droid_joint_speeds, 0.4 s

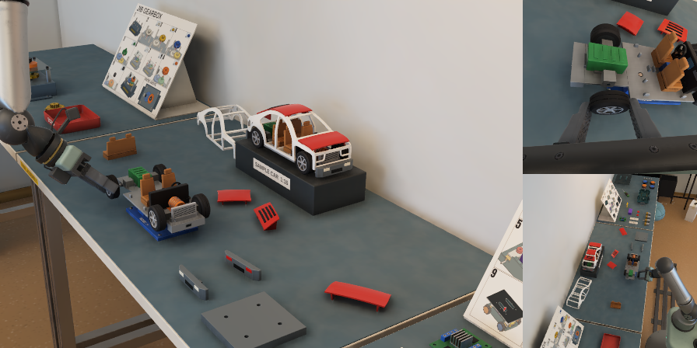R joints 16 36 -45 138 125 56 -172, 383 -335 60, 70 -25 -67, 0 -94 34, 49. Torso joints 525. Base. Camera -82 -1649 671, 50 77 -39, 84 -54 0

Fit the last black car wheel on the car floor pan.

[-0.07, 0.06, -0.06, -0.04, 0.00, 0.07, 0.07, 0.65, -0.003, 0.000, 0.000, 0.000]
